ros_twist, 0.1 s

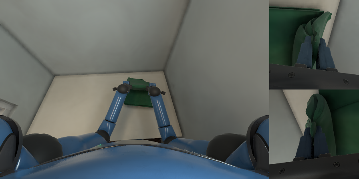R 588 -138 158, 68 -2 -73, -73 10 -68, 8. L 607 56 158, 67 -10 -74, 74 -3 68, 14. Base. Head 0 57. Camera 100 0 879, 54 0 -84, 0 -100 0

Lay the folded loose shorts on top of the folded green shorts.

right_twist: {linear: {x: -0.060, y: 0.006, z: -0.055}, angular: {x: 0.00, y: -0.07, z: 0.00}}
right_gripper: {position: 0.005}
left_twist: {linear: {x: -0.060, y: 0.008, z: -0.056}, angular: {x: 0.02, y: -0.06, z: 0.00}}
left_gripper: {position: 0.008}
cmd_vel: {linear: {x: 0.000, y: 0.000}, angular: {z: 0.00}}
head: {pan: 0.00, tilt: 0.00}
